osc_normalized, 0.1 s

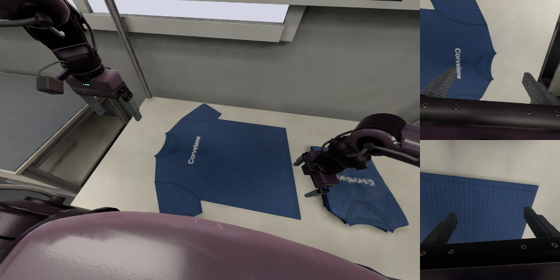R 385 -296 130, 2 2 -100, -98 -20 -3, 110. L 372 332 366, 0 0 -100, 0 100 0, 110. Base. Head 11 54. Camera 126 14 651, 58 11 -81, 19 -98 0

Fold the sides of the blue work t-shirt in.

[-0.016, -0.027, -0.011, -0.005, 0.009, -0.071, -1.00, 0.000, 0.000, 0.000, 0.000, 0.000, 0.000, -1.00, 0.000, 0.000, 0.000, 0.000, 0.000]
